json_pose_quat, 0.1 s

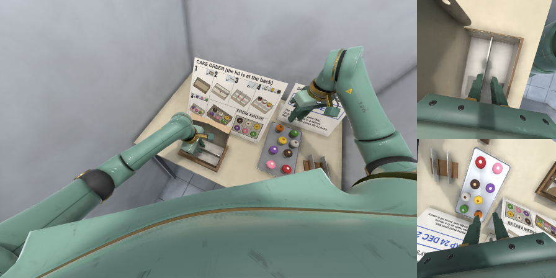R 352 -406 218, 0 0 -100, 0 100 0, 28. L 377 -36 54, -1 -29 -96, -78 60 -17, 20. Base. Camera 99 -13 642, 47 -10 -87, -20 -98 0
{"right": {"position": [0.352, -0.406, 0.218], "rotation": [0.001, 0.000, -1.000, -0.001], "gripper": 0.028}, "left": {"position": [0.377, -0.036, 0.054], "rotation": [0.067, 0.430, -0.891, 0.130], "gripper": 0.020}, "base": [0.000, 0.000, 0.000]}

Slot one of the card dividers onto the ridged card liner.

{"right": {"position": [0.352, -0.405, 0.218], "rotation": [0.000, 0.000, -1.000, 0.000], "gripper": 0.024}, "left": {"position": [0.373, -0.017, 0.098], "rotation": [0.063, 0.394, -0.910, 0.116], "gripper": 0.060}}
